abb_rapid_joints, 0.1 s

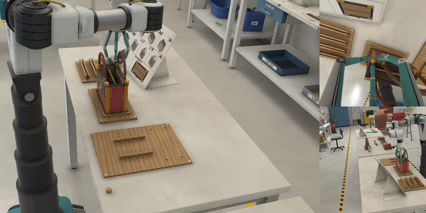R joints 86 -7 -95 72 -90 87 9, 420 219 157, -4 -4 -100, -33 -94 6, 23, tips 0 -19 198, 16 9 198, -15 8 198. Torso joints 481. Base. Camera -138 -1256 909, 41 75 -53, 90 -43 8
MoveAbsJ [86.3,-7.2,-95.5,71.9,-90.3,87.1,8.9], vmax, fine, tool0;
g_MoveTo 23.4;
Set_thumb [0.0,-19.0,198.2];
Set_index [15.9,9.2,197.8];
Set_middle [-14.7,8.5,197.6];
Set_torso [480.6];
Set_base [0.0,0.0,0.0];

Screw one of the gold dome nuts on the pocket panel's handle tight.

MoveAbsJ [85.9,-6.6,-95.1,71.6,-89.8,86.7,-20.2], vmax, fine, tool0;
g_MoveTo 0.0;
Set_thumb [0.0,-9.7,195.0];
Set_index [4.2,2.5,193.0];
Set_middle [-3.2,2.2,192.9];
Set_base [-0.1,-0.1,0.0];
